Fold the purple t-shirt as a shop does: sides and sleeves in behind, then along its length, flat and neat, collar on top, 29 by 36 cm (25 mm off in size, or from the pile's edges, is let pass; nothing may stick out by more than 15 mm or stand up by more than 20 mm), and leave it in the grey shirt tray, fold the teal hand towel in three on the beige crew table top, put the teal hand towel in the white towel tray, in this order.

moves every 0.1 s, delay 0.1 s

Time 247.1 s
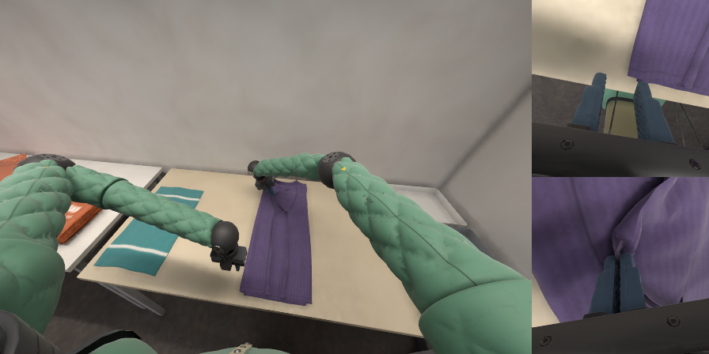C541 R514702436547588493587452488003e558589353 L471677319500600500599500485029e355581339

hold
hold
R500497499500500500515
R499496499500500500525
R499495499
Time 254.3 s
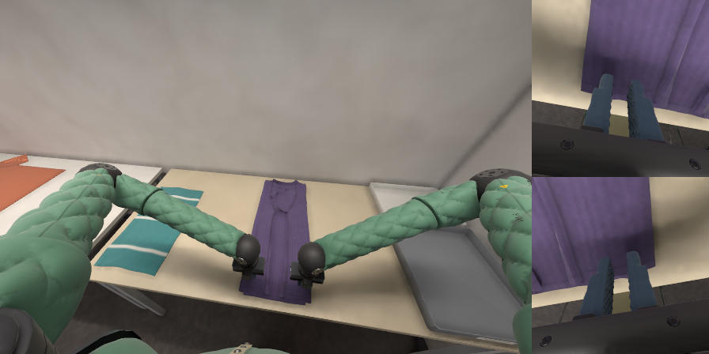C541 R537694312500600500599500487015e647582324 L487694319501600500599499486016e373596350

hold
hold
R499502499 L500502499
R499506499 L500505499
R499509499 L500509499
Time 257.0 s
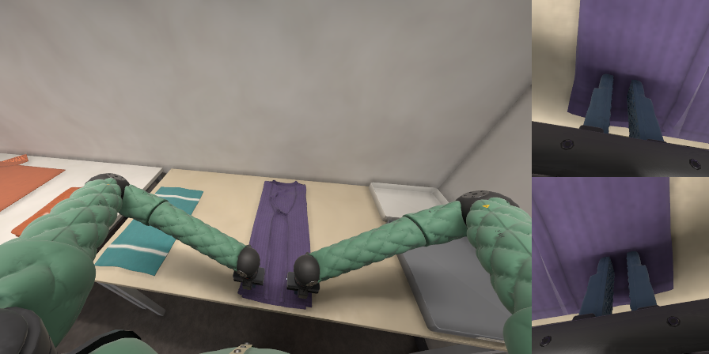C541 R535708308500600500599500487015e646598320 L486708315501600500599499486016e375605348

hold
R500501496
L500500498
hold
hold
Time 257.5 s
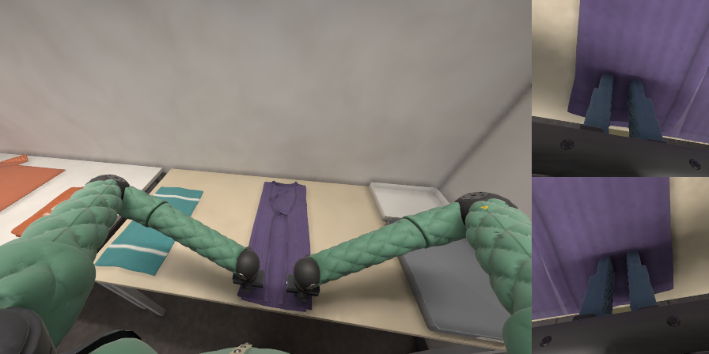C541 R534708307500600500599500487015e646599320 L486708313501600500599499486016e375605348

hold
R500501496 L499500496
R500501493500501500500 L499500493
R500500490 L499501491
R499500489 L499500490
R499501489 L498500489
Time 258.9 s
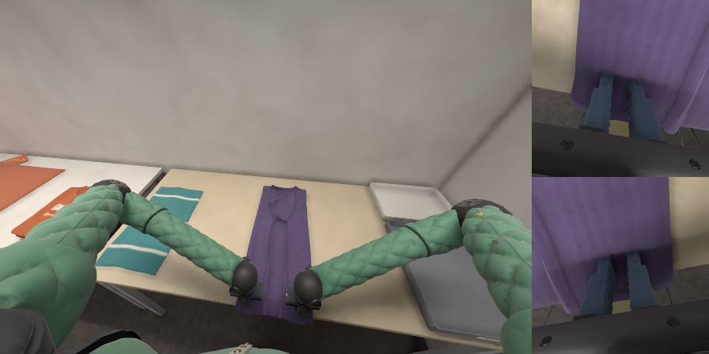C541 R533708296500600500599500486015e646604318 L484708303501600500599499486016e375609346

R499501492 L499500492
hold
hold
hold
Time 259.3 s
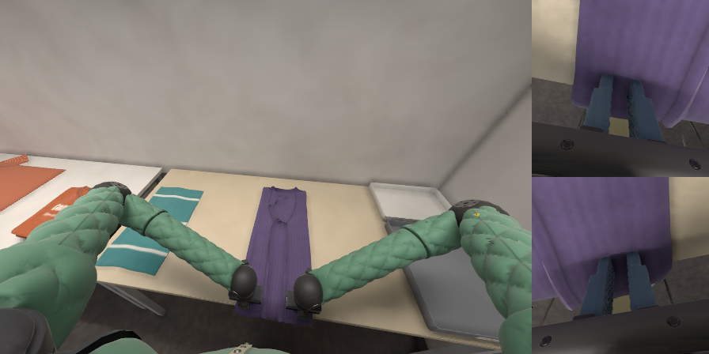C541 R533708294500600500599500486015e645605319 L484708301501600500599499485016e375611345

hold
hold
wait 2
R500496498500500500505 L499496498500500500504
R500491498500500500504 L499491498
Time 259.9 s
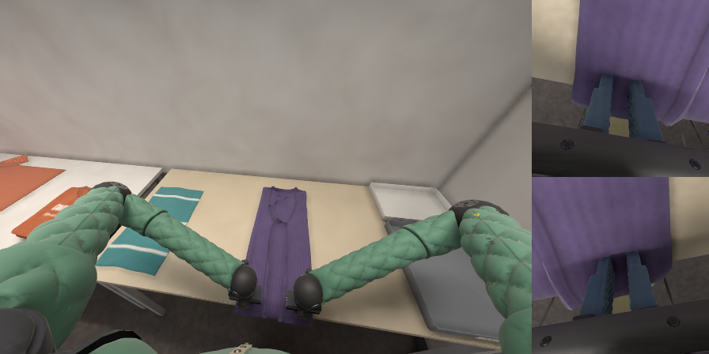C541 R533708294500600500599500486015e645605319 L484708301501600500599499485016e375611345

R501485499 L500485499
R501480500 L500480501e500486506
R501479501 L499478501
R501481501500500500503 L499480501
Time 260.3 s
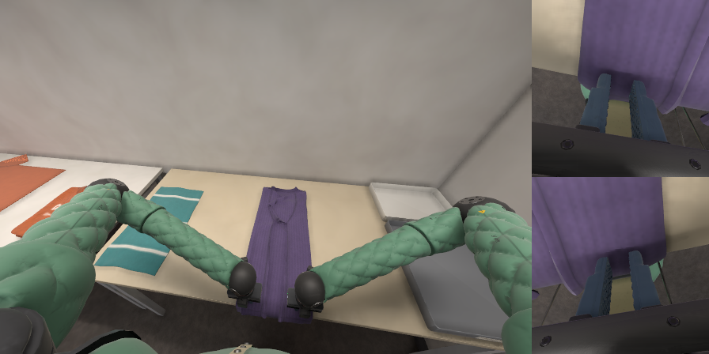C541 R533702294500600500599500486019e646602319 L484702301501600500599499485020e374608346

R502484503500501500500 L499484504500501501500
R502486507500502500505 L500486507500503501504
R503488512500504500500 L501488512500504500500
R504488517500506500500 L501488517500506500506
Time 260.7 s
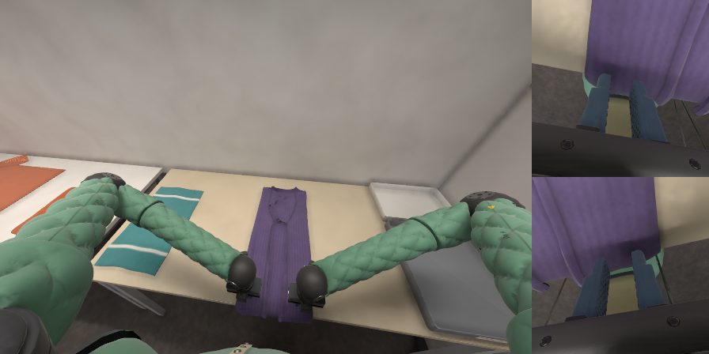C541 R534696297500600500599500484024e648597319 L484695303500600500599500483020e373603348

R506487523500508500500 L502488524500508500500e500475509
R507488527500509500504 L503488528500510500500e501473510
R508488532500511500500 L503488533500511500500e501471510
R508489535500512500500 L503489535500512500504e501472509
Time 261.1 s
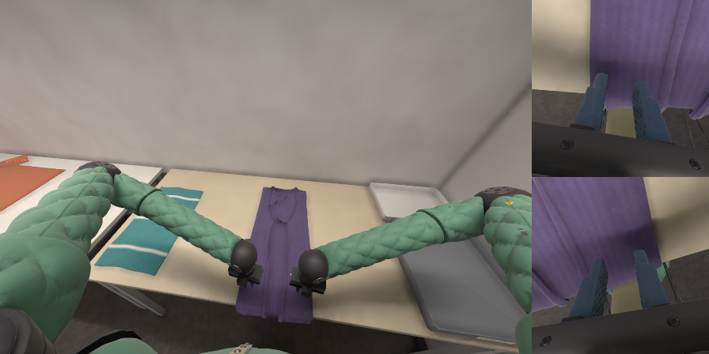C541 R536691307500600500596500473028e652592318 L484691314500600500596500471026e373594350

R509489539500514500500 L504489540501514500500e502472509
R509490541500515500504 L504489542501515500500e505472509
R509490544501515500500 L504490544500515500500e505472509
R510490545501516500500 L505490546500515500504
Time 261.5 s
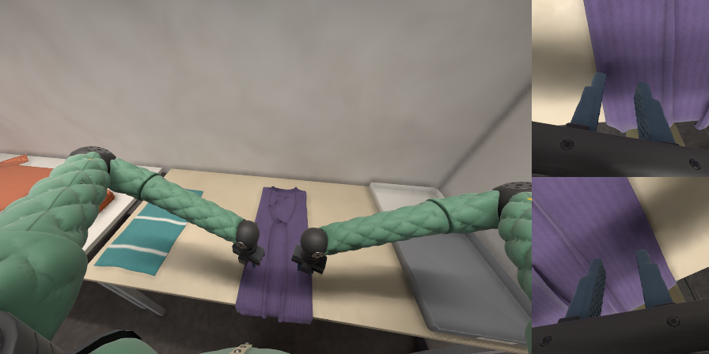C541 R540687323500600500589500454032e656586316 L486687331500600500588500453030e373583354

R510492544500516500500e503488501 L505491545500515500500
R510492545500516500504 L505491546500516500500
R509492546500515500500 L505492547501516500500
R509493544500515500500 L504493546501515500504e511484508
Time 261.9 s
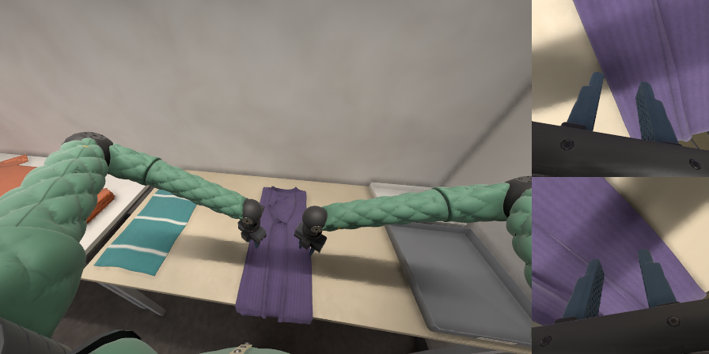C541 R544684342500600500576500435036e657581315 L488684350500600500575499434034e375573356

R509494544501515500500 L505494545500515500500e514485509
R509495543501514500504 L505495543500514500500e513490508
R509496541501513500500 L505496540501513500500e515493508
R508497538500512500500 L504497538501512500500
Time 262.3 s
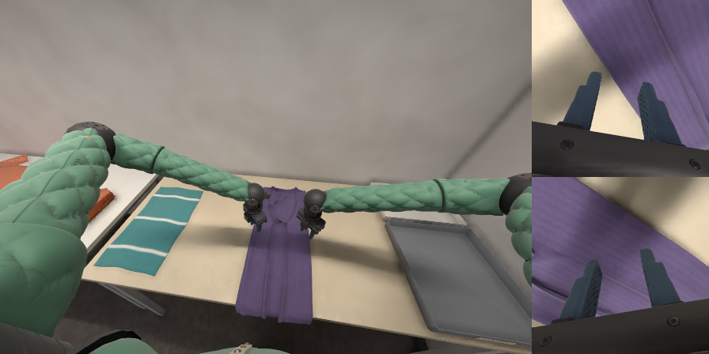C541 R548682361500600500561500421040e656579316 L490682369500600500560500420038e379567359

R506498536500511500500 L505497537501511500500
R506499536501511500500 L505500536500511500503
R505500538501511500500 L505500539500511500500
R506501539501511500505e485503513 L505501539501511500504e519502509
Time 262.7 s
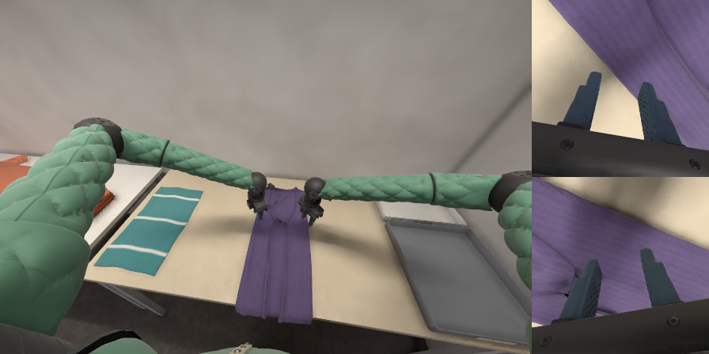C541 R551682376500600500547500412040e654580318 L492682384500600500546500411040e383565361

R506501541500512500500 L506501541501511500500e523502510
R506501543501512500503 L506501542501512500500e522505509
R505502544501512500500 L506502543500512500500e524511509
R505503543501511500500 L506503543500512500500e525511509
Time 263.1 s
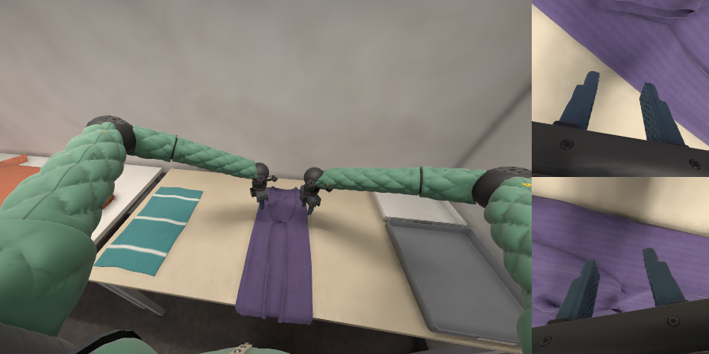C541 R553683394500600500531500405043e649580323 L495683402500600500530500405042e390565363

R504503543500511500500 L507503543501511500504e527513509
R504503543500512500500 L507502543501511500500e529514509
R504502542501512500500 L506503542501511500500e529515508
R504503541501511499500 L506503541501511500500e529516507
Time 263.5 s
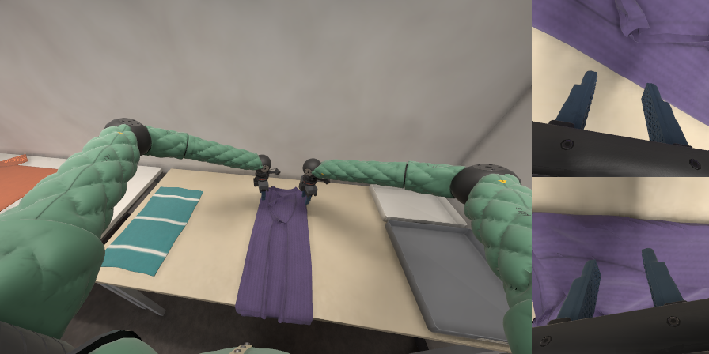C541 R555685412499600499515499401043e641583328 L498685420500600499515499401046e398568366

R504503539501510499505 L506503539501511500500e532518508
R503503538501510500503 L506502537501510500500e532519507
R504503534501509500500 L505502534501509500500e532519506
R503502532501508500500 L505502531501508500500e532519505
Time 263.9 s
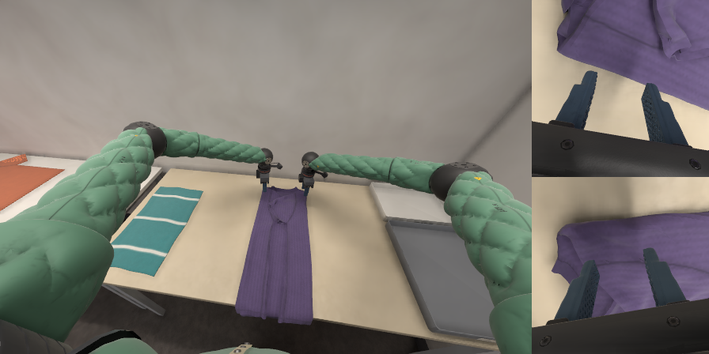C541 R557687428500600500500500400048e632585333 L500686436500600500500500400046e407571368

R502502528501507500500 L505503527500507500500e531519503
R502502524500507500500 L504502524501506500504e531519504
R501501519500505500500 L503501520501506500500e529516503
R501500516501504499505 L502500516501505500500e526517502
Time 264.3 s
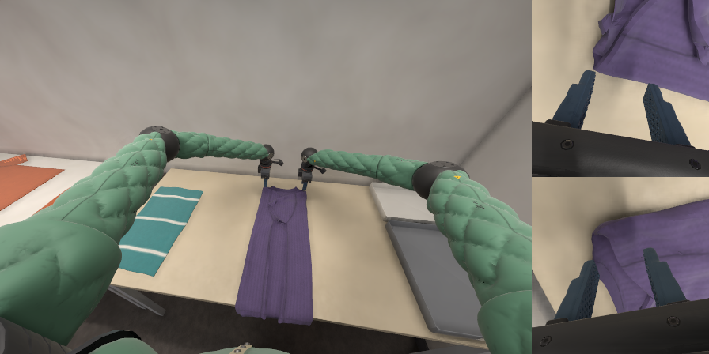C541 R558688439499600499490499401046e623587337 L502688447500600500490500401050e416575369

R501499511501503499500 L502500511e523516501
R501499506 L501500506500501500500
R500499502 L500499502500501500500
R499498500500500500505 L500498500500501500503
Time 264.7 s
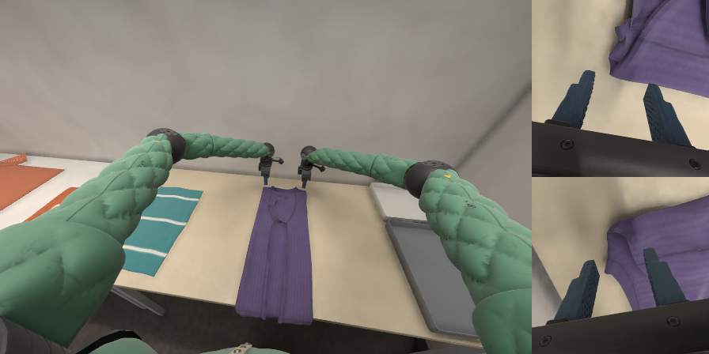C541 R558689444500600500487500401049e619588339 L503689452500600500486500401050e420577370

R500498499500500500497 L500497499501500500500
L500498499501500500496
hold
hold
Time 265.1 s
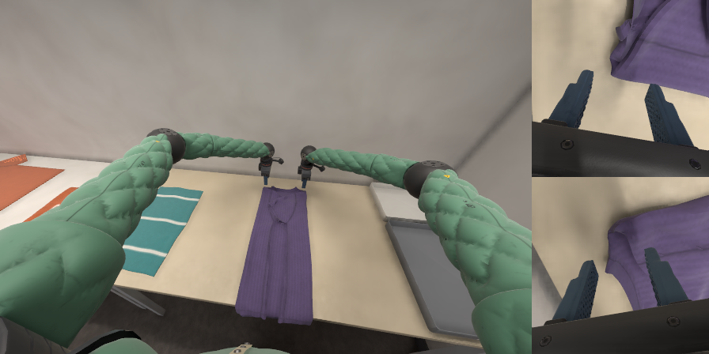C541 R558689444500600500487500401048e619588340 L503689452500600500485500401049e420577370

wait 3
L500497498
R499497499 L499497499
L499497499
hold
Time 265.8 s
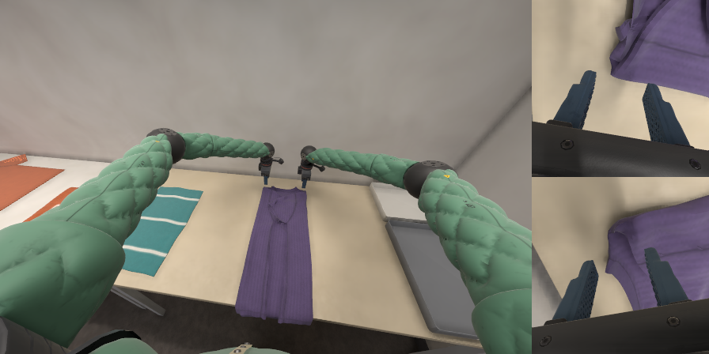C541 R558689444500600500487500401048e618588340 L503689452500600500485500401048e420577370

hold
hold
R500502498500500500504 L500502499
R500506498500500500503 L500506499499500500504
R500510498 L500510498
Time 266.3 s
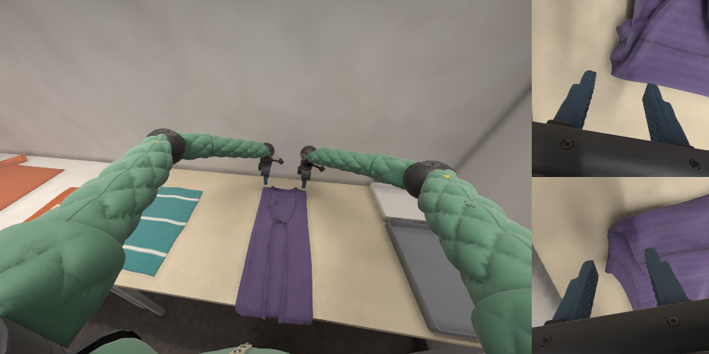C541 R558689444500600500487500401048e618588340 L503689452500600500485500401048e420578370

R500511499499501500500 L499511499499500500500
R500513499 L499513498499500500500
R500515499498500500500 L499515498498500501500
R500516498 L499515499
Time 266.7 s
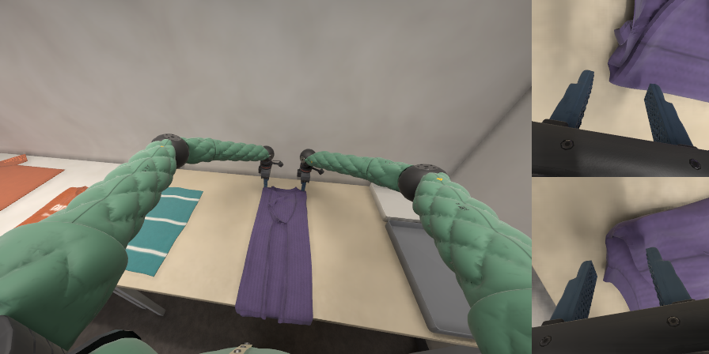C541 R558695444500600498486498401051e616591340 L503695452500600498485498401052e422582369

R499516498499500501504 L500516499498500500500e526522498
R500516498499500501500 L499516498
R500515498498500500505 L500515498499500500500
R500514498 L499514499499500501500
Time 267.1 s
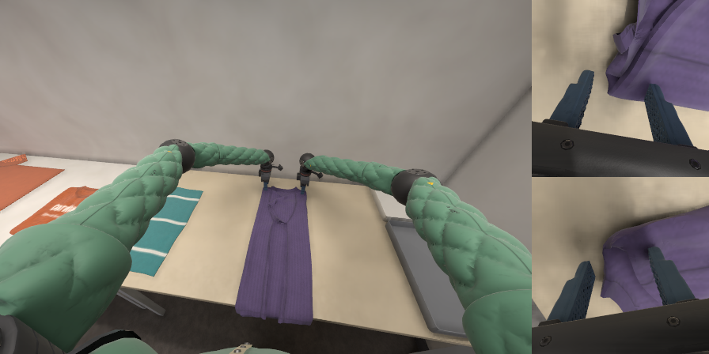C541 R558702444499600496486496401056e612596340 L502702452500600495485495401052e426587369

R500512499499500500500 L499512499499500501505
R500510499 L499510498499500500500
R500508498 L500507498
R500504498500500500505 L500503498
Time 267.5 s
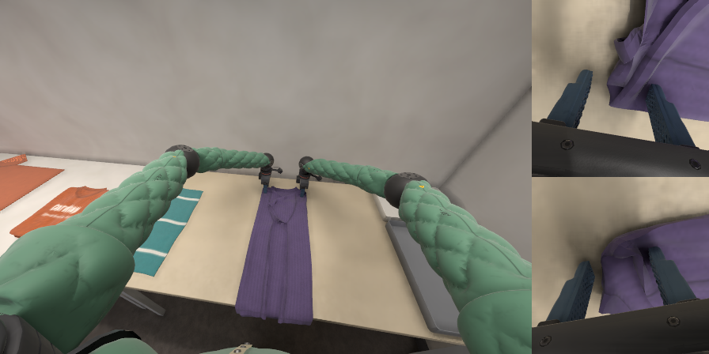C541 R558708444499600494486494401056e609600340 L502708452499600493485493401057e429591368

L500500498500500500497
R500501498500500500497
hold
hold
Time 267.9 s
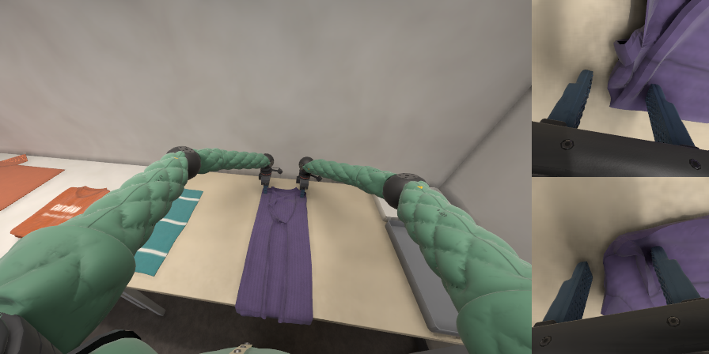C541 R558708444499600494486494401058e608600341 L502708452499600493485493401055e430593368

hold
hold
R500501497500500500492 L499500498500500500493
R499501495499500500485 L499500496500500500486
R499501494 L499500495499500500500
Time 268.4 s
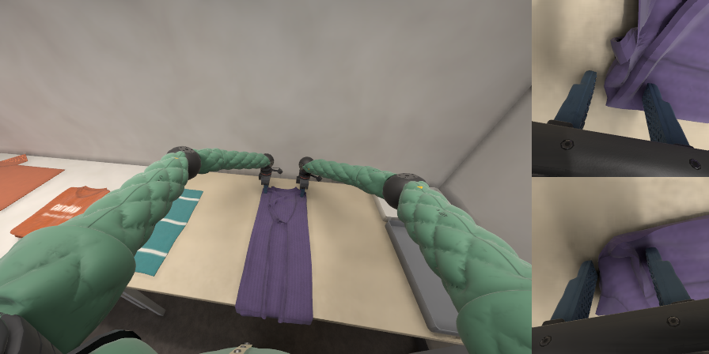C541 R558708444499600493486493401044e608601341 L502708452499600493485493401041e430593368

R499501494499500500490 L499500495499500500490
R500501494499500500490 L499500494499500501490
R500501494499500500494 L499500495499500501495
R499501493498500500500 L499500494498500500500
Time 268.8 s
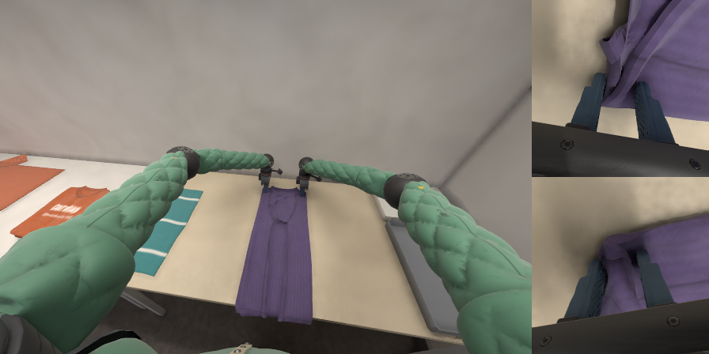C541 R558708442499600492486491401029e608601341 L502708450499600491485491402027e430593368

R499501493497500500490 L499501494498500500492
R499501493497500500500 L499500494497500500500
R500502494497500500493 L499500494497500501492
R500501493496500501500 L499500494495500501500
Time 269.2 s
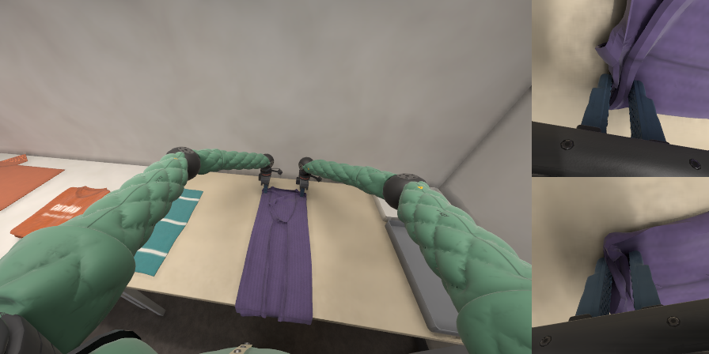C541 R558708440498599488486488402015e608601341 L502708449499599487485487402014e430593368

R499501493495500501493 L499501494495500501494
R499501493495500501500 L499500494496500500500
R499501494497500500495 L499500495498500500500
R499501494498500500495 L498500495e518508500
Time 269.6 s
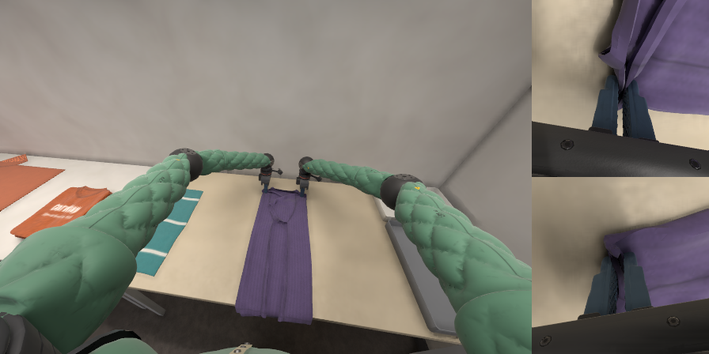C541 R557708439497598481487481403006e606602341 L502708447498598481485481403007e432594368

R499501495 Le517507499
R499500496500500500500 L499499497
R499499497 L499499497
L499498498
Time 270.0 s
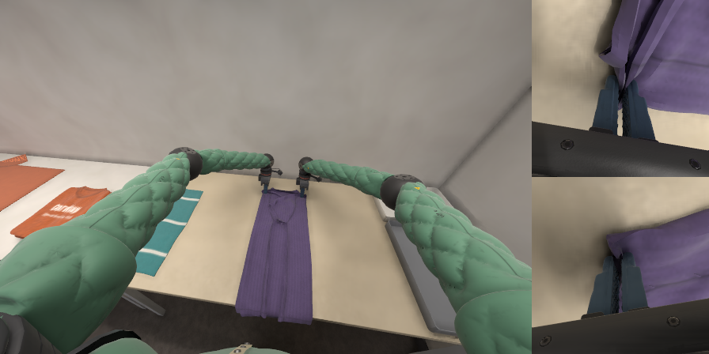C541 R557708438497598481487480403005e606602341 L502708446498598481485481403006e432593368

hold
R500498498
hold
L500498498
R499499498
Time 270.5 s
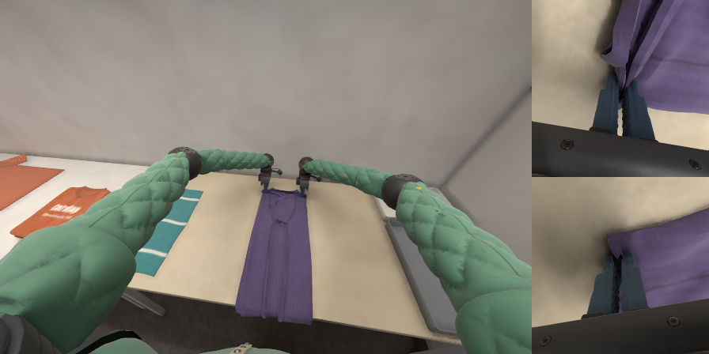C541 R557708437497598481487480403005e607601341 L501708446498598481485481403006e431593368

hold
R499496496 L499496497
R499493494 L499493495
R500489493501500500500 L498489494
R499487492 L499487492501500500500
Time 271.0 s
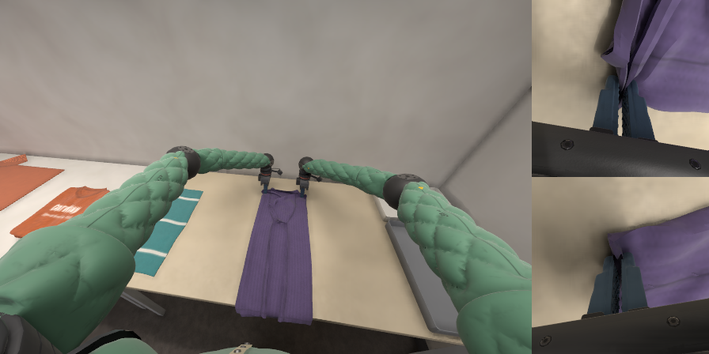C541 R557707436497598481486481403005e609601340 L501707445498598481485481403006e429592368

R500486492501500500500 L499485492
R499485491501500500500 L499484491502500500500
R500484491 L498483491
R499483491501500500500 L498483490501500500500
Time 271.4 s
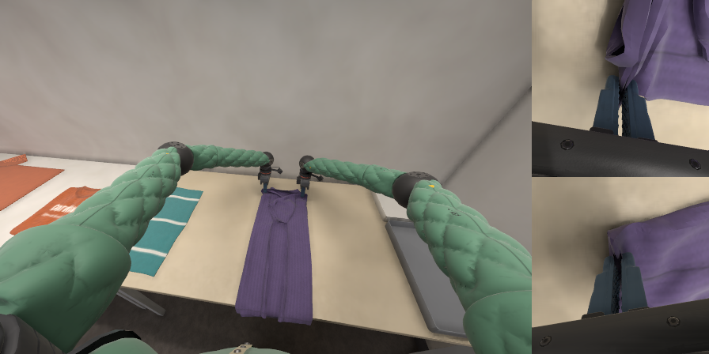C541 R557702433497598482487482403005e615597339 L501702442498598482485482403006e424588368

R498483490502500500500 L498483491501500500500
R499484490 L499484491e502496501
R499485491501500500500 L498485491501500500500e503496502
R500486492 L498486492
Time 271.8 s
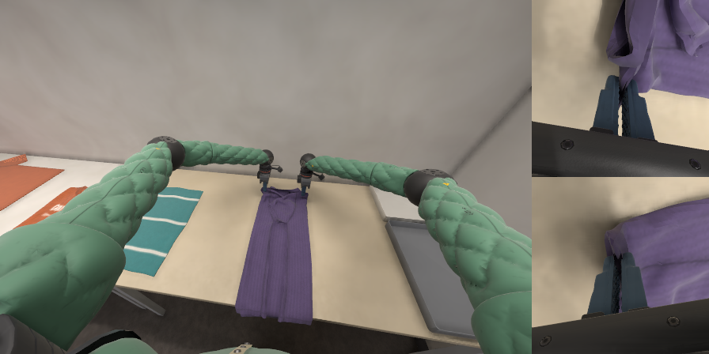C541 R556696430498599484486484402005e621593337 L500696439498599484485484402006e418583369

R500488493 L499489493
R499491494501500500500 L499491494501500500500
R499494497
L499496498500500500500
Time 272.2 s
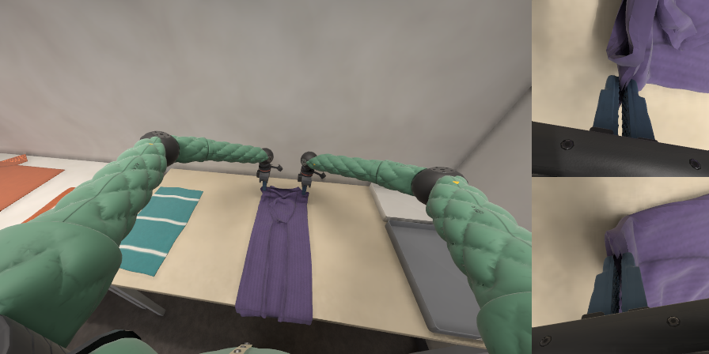C541 R556691428497599485486485402005e624591336 L500692436498599485485485402006e414579369

L500498499
hold
hold
hold
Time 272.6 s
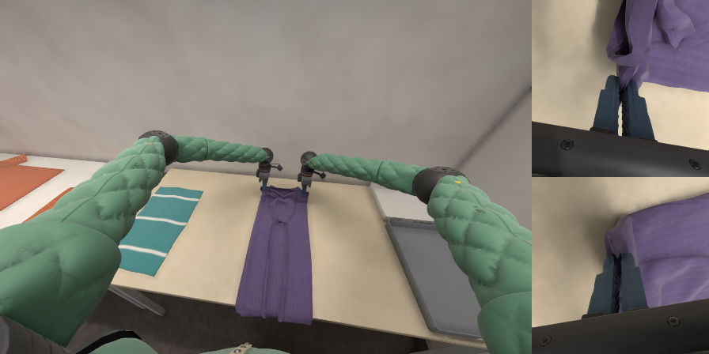C541 R556691427497599486486485402005e625591336 L500691436498599485485485402006e414579369

R500494495501500499500 L499494495501500500500
R499489491502500499500 L498489490502500499500
R499485487503500499500 L498484487503500499500
R498483484503500500500 L498482485504500499500
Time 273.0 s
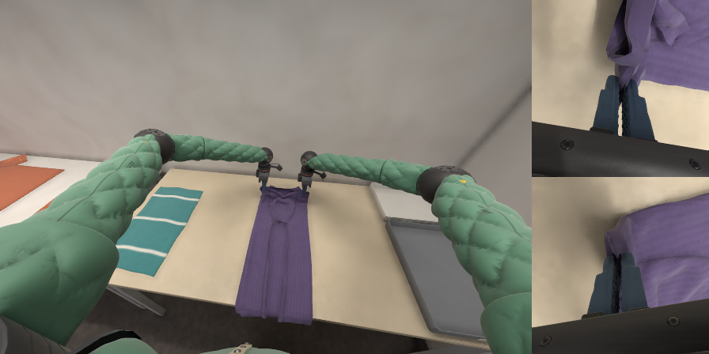C541 R556689425498599487486487402005e627589335 L499689434498599487485487402006e412577368

R498480483504500500500 L497481483504500500500e492490499
R498479483504500500500 L497480482504500500500e492489499
R498479482504500499500 L497479482504500499500e491490499
R498479482504500499500 L497479481504500499500
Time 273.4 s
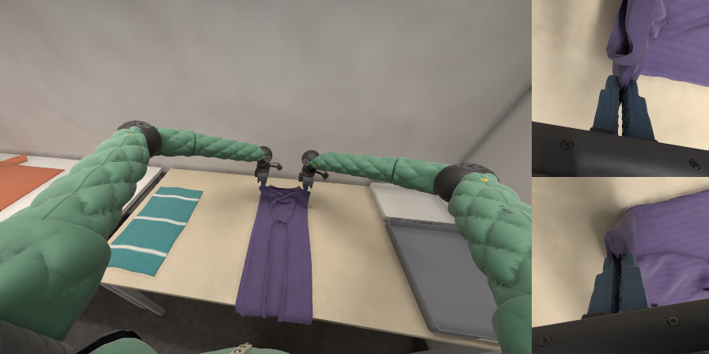C541 R555681419499600493486493401005e634585332 L498681428499600493485493401006e404570368

R498480483504500499500 L497480482504500500500
R498481485503500500500e505492498 L498481484503500500500
R498485486503500500500 L497485486503500499500
R499488489 L498488489
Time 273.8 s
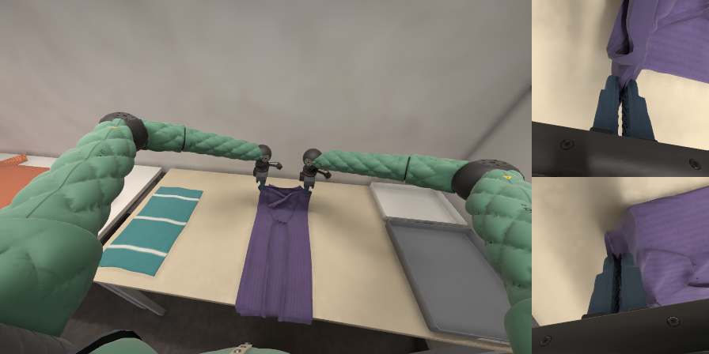C541 R554673413500600499486499401005e641579329 L497673421500600499485499401006e397563366

R499493493501500500500 L499492494501500500500
hold
hold
hold
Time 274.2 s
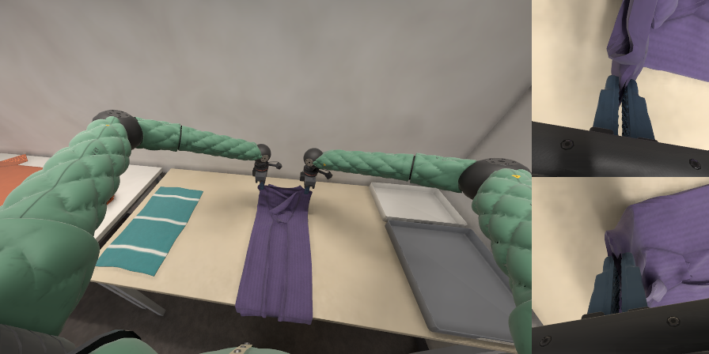C541 R554671411500600500486500401005e643577328 L497671419500600500485500401006e394561365

hold
R500498499
R500498500 L499498500 B499500500
R500498502 L500498501 B498500500
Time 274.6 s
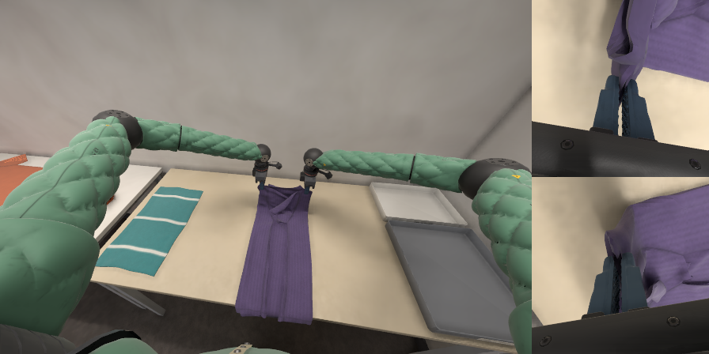C541 R554671411500600500486500401005e643577327 L497671419500600500485500401006e394561365

R500498503 L500499503 B496500500
R501498504 L501499504 B495500500
R501498505 L500498505 B493500500
R501498507 L501497506 B492500500
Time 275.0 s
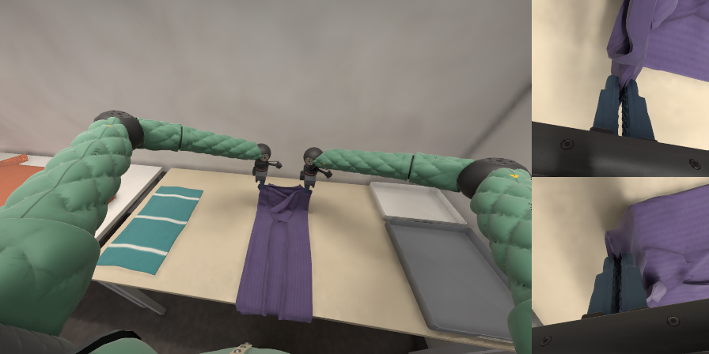C541 R554671413500600500486500401005e642577328 L497671421500600500485500401006e395562365

R500499508 L501498508 B491500499
R500499509 L501498509 B490500499
R501499510 L501499511e514506504 B489501500
R501498511 L501499511e516506505 B488501500
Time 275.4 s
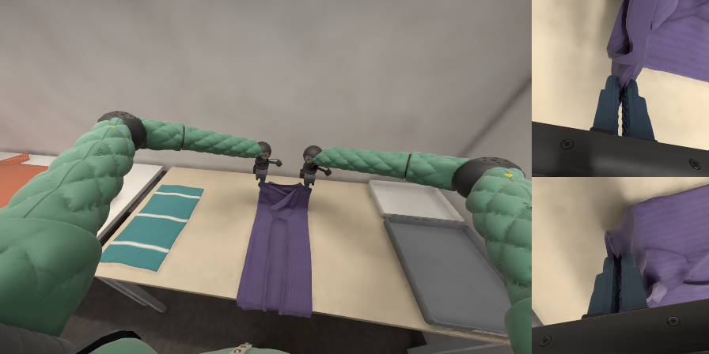C541 R555672417500600500486500401005e640578330 L497671425500600500485500401006e397563366

R502498512 L501498512 B486500499
R502499513 L501499512 B485500500
R502497514 L502496514501499500500 B485500500
R501498515 L501498515 B484500499
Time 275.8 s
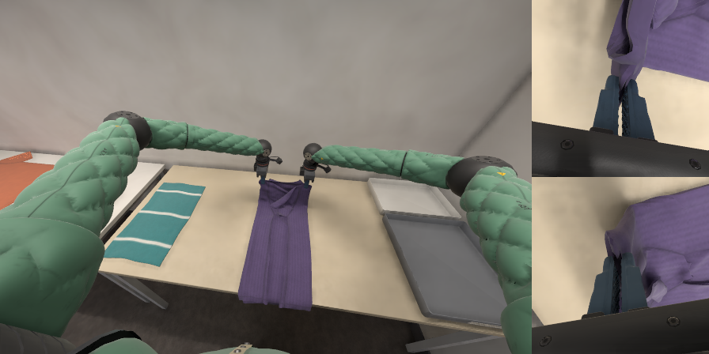C541 R555671422499600500486500401005e638578331 L498671430500600500485500401006e400563367

R502499515 L501499515 B484500499
R502499516 L501499515 B483501500
R501498516 L501498516 B483501500
R501498517 L501499516e521510505 B482500499
